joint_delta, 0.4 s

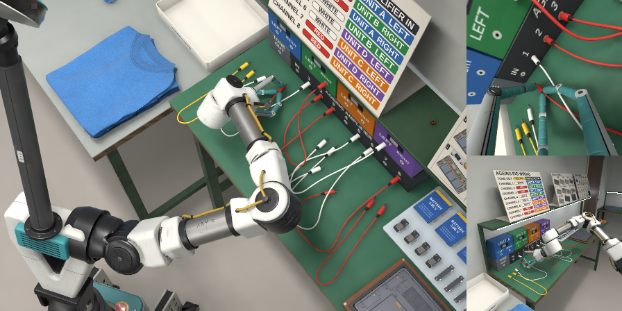R joints -19 119 44 115 -120 68 82, 719 -385 17, 69 -32 -64, -58 28 -77, 13, tips 0 -25 200, 7 -1 197, -7 0 196. Torso joints 120. Base. Camera -341 -785 1829, 41 22 -89, 33 -94 -9

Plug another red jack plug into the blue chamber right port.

R515602549424591579527504t500500500i484499494m517498494 T499 B500500500
